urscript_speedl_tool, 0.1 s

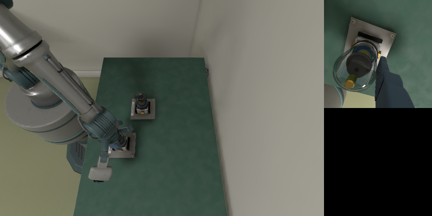R -184 752 215, 0 100 -1, 5 -1 -100, 90. Base. Camera 1695, 0 89 47, 100 0 0

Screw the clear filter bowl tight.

speedl(in_tool([0.001, 0.008, -0.154, 0.00, 0.00, 0.00]), a=5)
rq_move(1)
set_base([0.000, 0.000, 0.00])
